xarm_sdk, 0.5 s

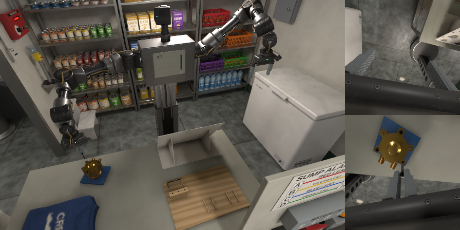R 431 -627 201, 0 0 -100, 32 -95 0, 9. L 372 515 483, 0 0 -100, 0 -100 0, 110. Base. Camera 1243 -267 1023, -76 18 -63, 26 96 -4
right.set_servo_cartesian([430.7, -627.0, 201.4, 179.8, -0.2, 18.7])
right.set_gripper_position(69)
left.set_servo_cartesian([372.5, 515.3, 482.8, -179.9, 0.1, 0.0])
left.set_gripper_position(850)
base.move(0.0, 0.0, 0.0)

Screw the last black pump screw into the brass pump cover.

right.set_servo_cartesian([432.7, -624.8, 201.2, 179.7, 0.0, 18.8])
right.set_gripper_position(0)
left.set_servo_cartesian([371.4, 517.4, 482.2, -180.0, 0.0, 0.0])
base.move(-0.6, 0.0, -0.5)
